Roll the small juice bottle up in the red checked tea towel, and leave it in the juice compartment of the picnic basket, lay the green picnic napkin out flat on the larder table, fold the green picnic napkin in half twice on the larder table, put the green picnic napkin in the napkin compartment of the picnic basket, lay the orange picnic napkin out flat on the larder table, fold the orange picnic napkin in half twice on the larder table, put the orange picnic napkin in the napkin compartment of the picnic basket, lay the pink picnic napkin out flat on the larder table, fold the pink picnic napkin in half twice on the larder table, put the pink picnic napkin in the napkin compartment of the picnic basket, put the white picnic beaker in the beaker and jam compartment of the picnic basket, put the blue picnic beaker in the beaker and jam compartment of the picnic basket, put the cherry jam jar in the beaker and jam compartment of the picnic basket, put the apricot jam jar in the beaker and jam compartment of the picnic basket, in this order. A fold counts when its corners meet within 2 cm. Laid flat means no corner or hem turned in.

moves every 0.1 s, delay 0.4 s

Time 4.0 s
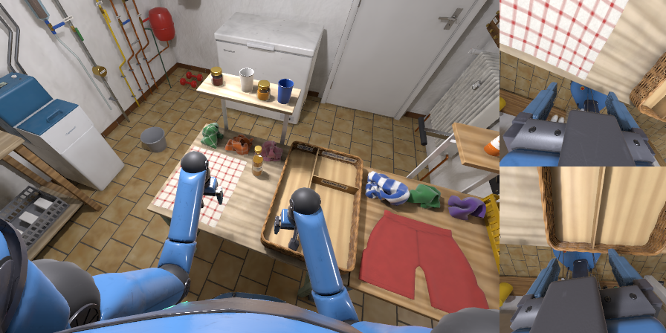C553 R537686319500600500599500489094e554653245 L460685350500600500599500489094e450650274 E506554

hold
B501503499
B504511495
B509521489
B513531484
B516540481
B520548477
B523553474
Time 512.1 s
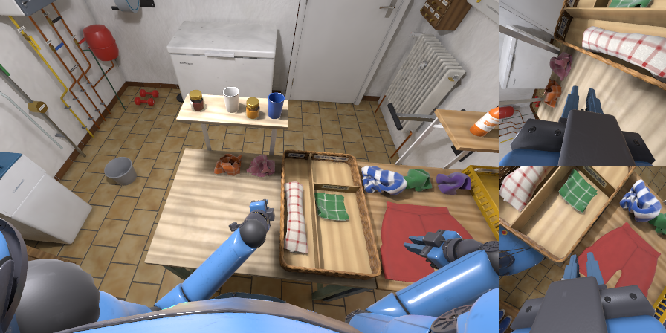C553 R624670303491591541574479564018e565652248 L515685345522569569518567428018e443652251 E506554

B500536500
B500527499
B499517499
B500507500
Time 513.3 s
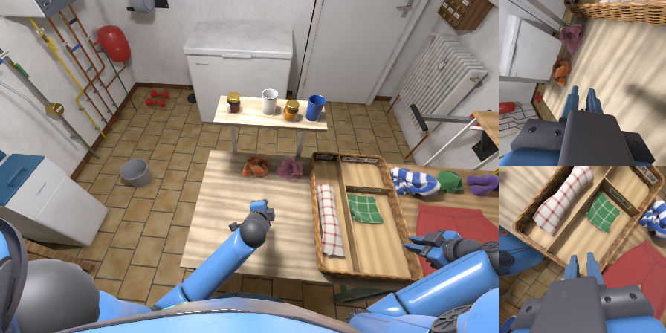C553 R624670303490591541574479564018e564652248 L515685345522569569517567428018e442652251 E506554

hold
hold
R499504500e500505500 L499504500e500505500
R499512500e500513500 L499512500e500513500
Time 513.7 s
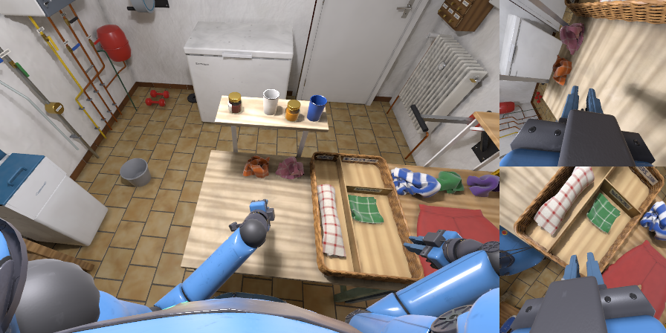C553 R624670303491591541574478564018e565652248 L515685345522569569518567428018e443652251 E506554

R499519500e500519500 L500519500e500519500
R500520500e500521500 L501520500e500521500
R501517500e501518500 L501517500e500518500
R501509500e501511500 L500510500e500511500
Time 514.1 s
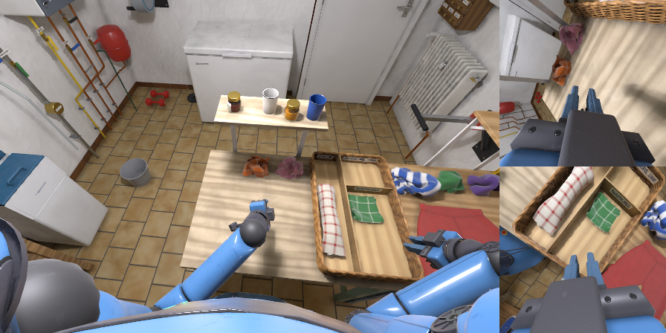C553 R624670303491591541574479564018e565651248 L515685345522569569518567428018e443652251 E506554

hold
hold
hold
hold
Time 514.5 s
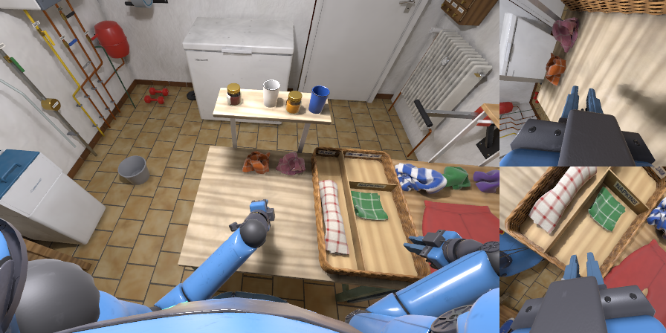C553 R624670303491591541574479564018e565651248 L515685345522569569518567428018e443652251 E506554

L500500500500500500540
L500500501500500500540
L500500502500499499540
L499500505499497497540
L497500508498495494531
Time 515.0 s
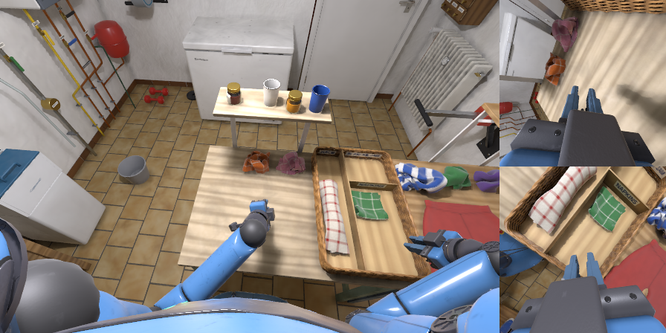C553 R624670303491591541574478564018e565652248 L515685345522569569518567428018e443652251 E506554

L495501513498492491500
L493502518497489489500
L493502520496489488500
L493502519497489488500
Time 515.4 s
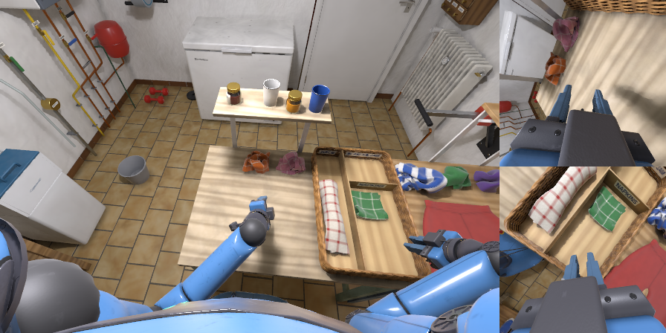C553 R624670303491591541574479564018e565652248 L515685346522569569521566428050e444652251 E506554

L493502519497488488500
L493502519496488488500
L493502520496488488500
L492503520497488488500
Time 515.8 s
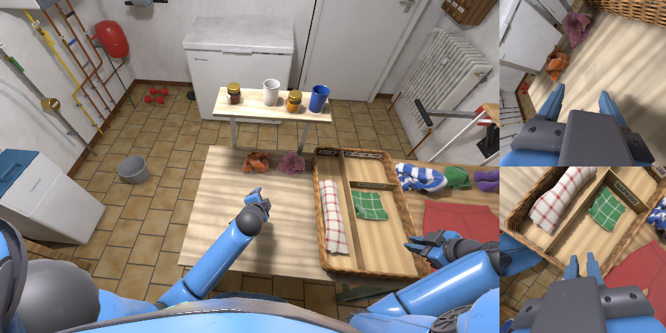C553 R624670303491591541574479564018e565652248 L512686355523568569544556430066e447653254 E506554

L493502520497488487500
L492502520497488488500
L492501519497489489500
L493501517497490489500
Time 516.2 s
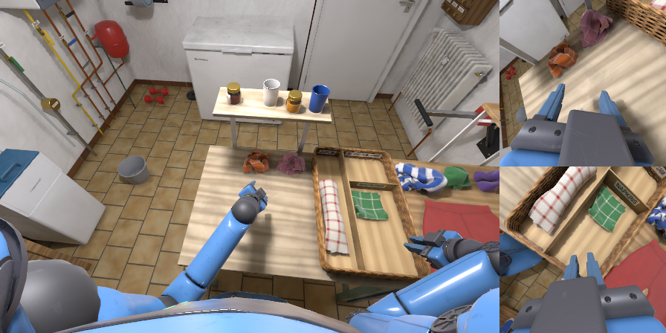C553 R624670303491591541574479564018e565652248 L509687364523568569566542437066e450653258 E506554

L493502518497489488500
L492502519497488488500
L493503520497489489500
L496504522497490490500
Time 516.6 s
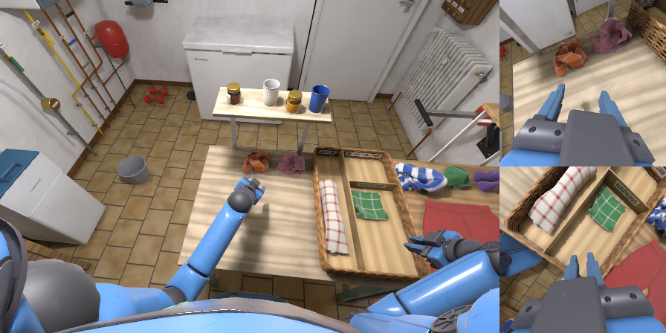C553 R624670303491591541574479564018e565652248 L506688371523567570580527447066e451652262 E506554

L499507525497493492500
L502511527498496495500
L505514530500497497500
L506514531
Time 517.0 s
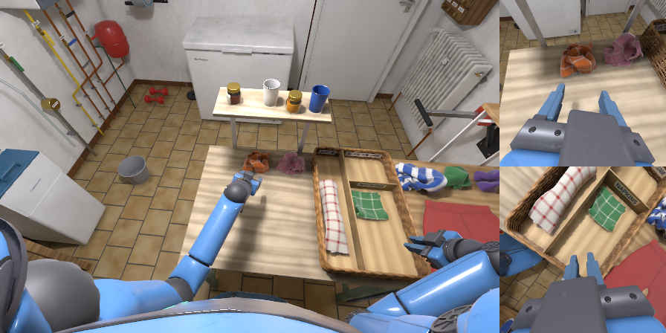C553 R624670303491591541574479564018e565652248 L503690380523567571592509461066e453652267 E506554

L506511525
L505508518
L503505510
L501502504
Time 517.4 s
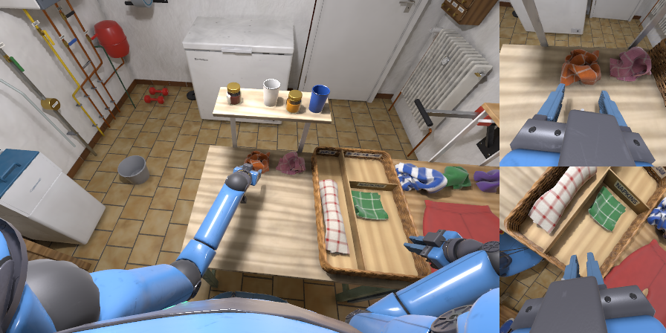C553 R624670303491591541574479564018e565652248 L504695394523566571595499469066e459648281 E506554

hold
L500499500
hold
hold
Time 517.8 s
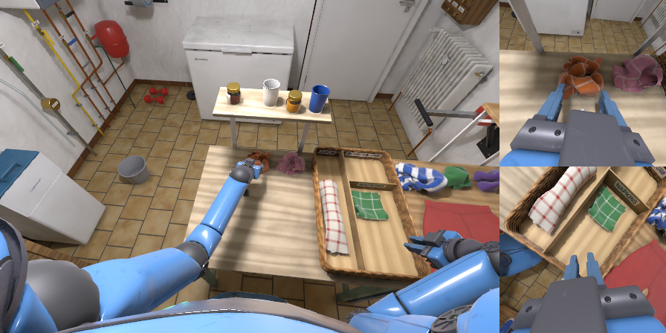C553 R624670303491591541574479564018e565652248 L506698401523566571595500469066e461646287 E506554

L500500501
L500501502
L501503504
L502505507
L502509510
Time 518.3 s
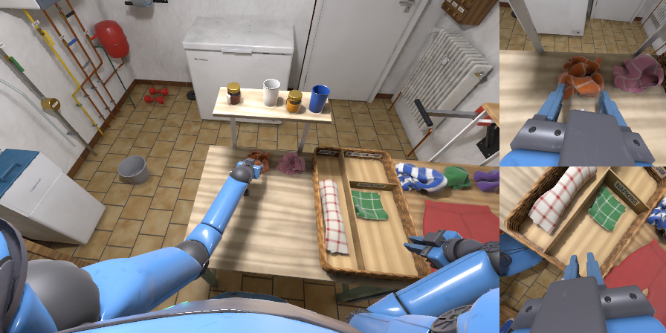C553 R624670303491591541574479564018e565652248 L506699401523566571595500469066e461645287 E506554

L502511512
L503511512
L503511511
L503509509
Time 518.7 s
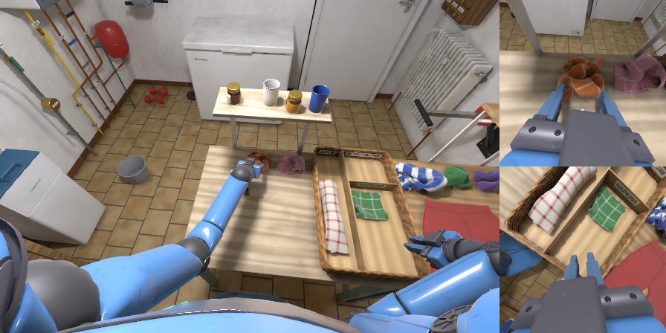C553 R624670303491591541574479564018e565652248 L507701404523566571595500469066e463643292 E506554

L502506507
L501503504
hold
L500501500
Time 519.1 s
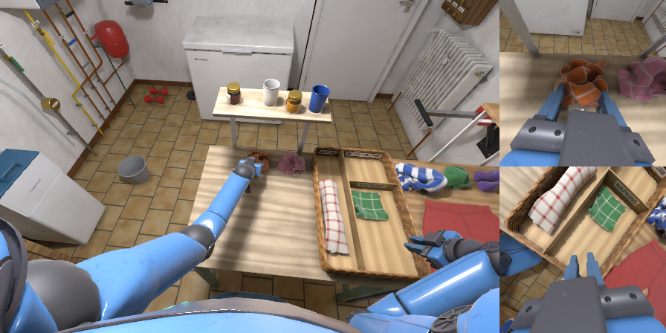C553 R624670303491591541574479564018e565652248 L508706409523566571595500469066e466639299 E506554

hold
hold
hold
L500499500499500500493
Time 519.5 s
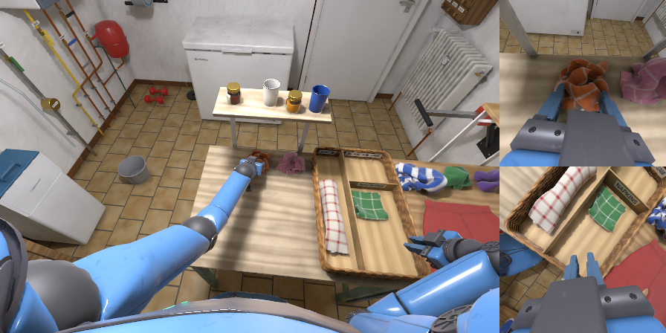C553 R624670303491591541574479564018e565652248 L508707411523566571595500469066e467638301 E506554

hold
hold
L500500499500500500504
hold
L500500500500500500493
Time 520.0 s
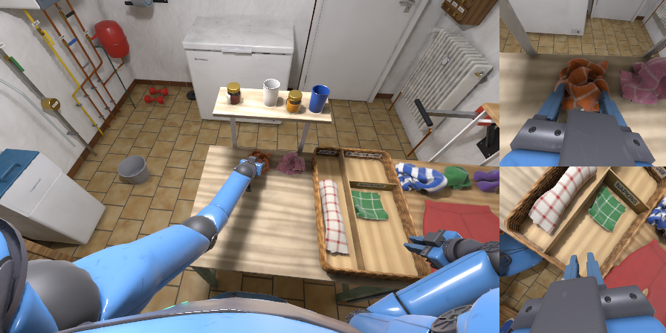C553 R624670303491591541574479564018e565652248 L509707411523567571595500469066e467637301 E506554

hold
hold
L500500500500500500504
L500500500500500500504
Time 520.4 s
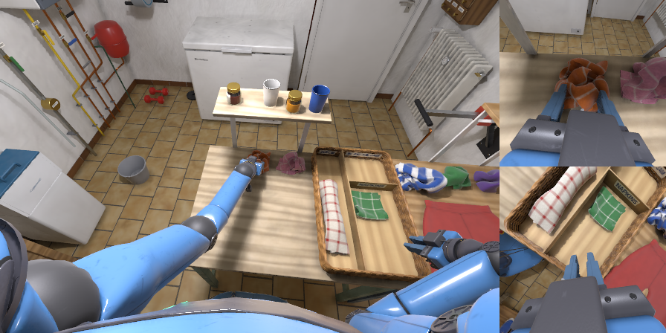C553 R624670303491591541574479564018e565652248 L509707411523567571595500469060e467637301 E506554

L500499500500500500504
hold
L500500499500500500504
L500500499500500500504
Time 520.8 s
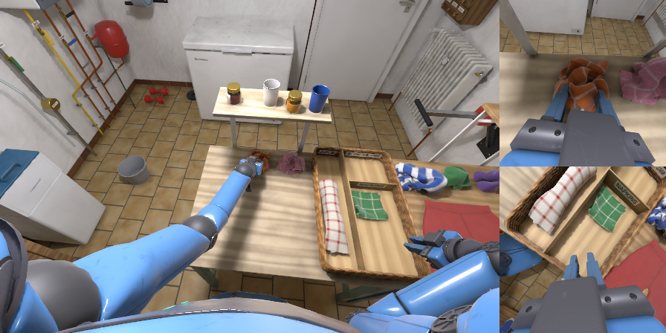C553 R624670303491591541574479564018e565652248 L509707411523567571595500469052e467637301 E506554

L500500500501500500504
hold
L500500500500500500504
L500499500500500500504
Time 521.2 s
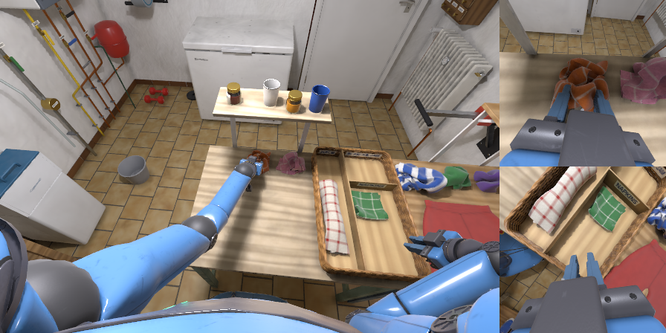C553 R624670303491591541574479564018e565652248 L509707411523567570595500469046e467637301 E506554

L500499500500500500504
hold
L500500500500500500504
L500500500500500500493
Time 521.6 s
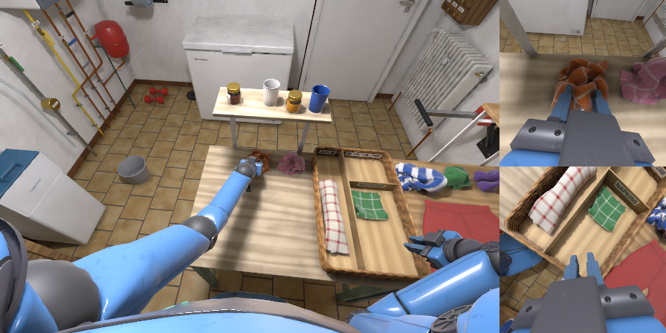C553 R624670303491591541574479564018e565652248 L509707411523566571595500469040e467637301 E506554

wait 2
L499499500500500500504
L499499500500500500504
L500500499500500500493
hold
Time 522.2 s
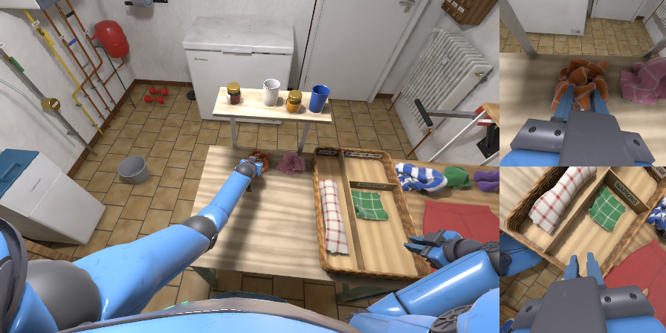C553 R624670303491591541574479564018e565652248 L509707411523567571595500469035e467637301 E506554

L500500500500500500493
hold
L500500500500500500495
hold
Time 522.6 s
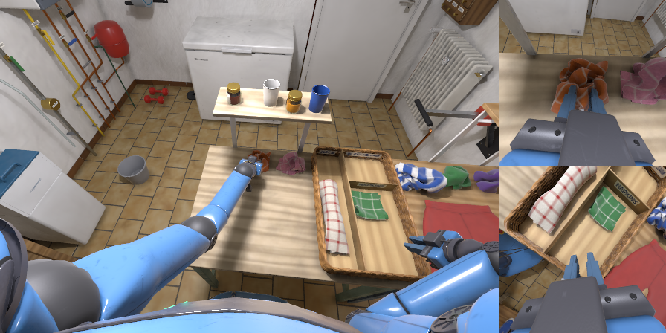C553 R624670303491591541574479564018e565652248 L509707411523567571595500469021e467638301 E506554

L500499500500500500497
hold
hold
hold
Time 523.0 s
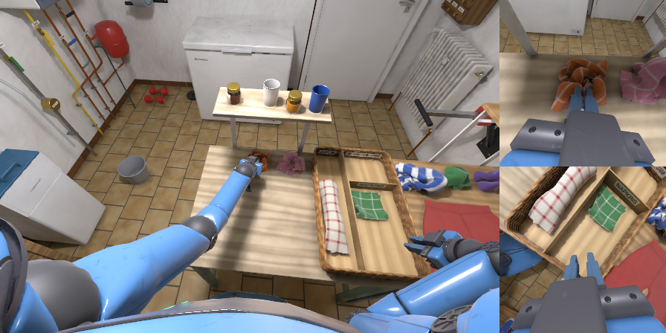C553 R624670303491591541574479564018e565652248 L509707411523567571595500469007e467637301 E506554

L500500500500500500497
hold
hold
R499500500 L500499499500500500504
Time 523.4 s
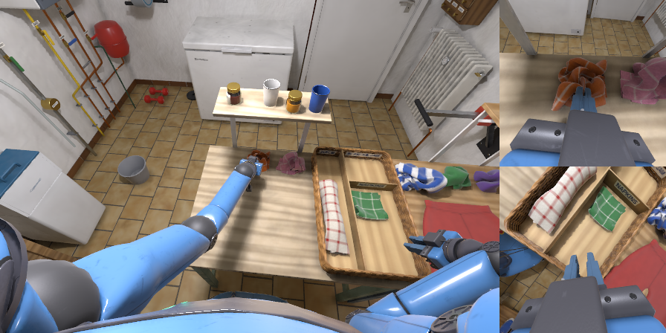C553 R624670303491591541574479564018e565652248 L509707411523567571595500469003e467637301 E506554

L499497498
R497500501 L499493496
R495499502 L498488494
R493499504 L498483491
R492500505 L497479489
